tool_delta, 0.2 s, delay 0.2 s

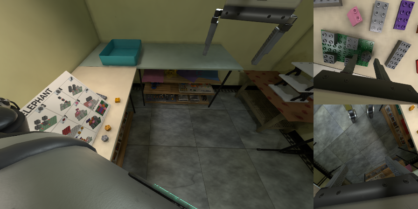R 193 126 278, 0 100 0, -91 0 42, 110. L -624 518 252, 0 100 0, 1 0 100, 48. Base. Head 25 50. Camera 1345, 0 77 64, 100 0 0

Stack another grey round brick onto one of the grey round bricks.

R500499500 L470498406500500512502 B500500500
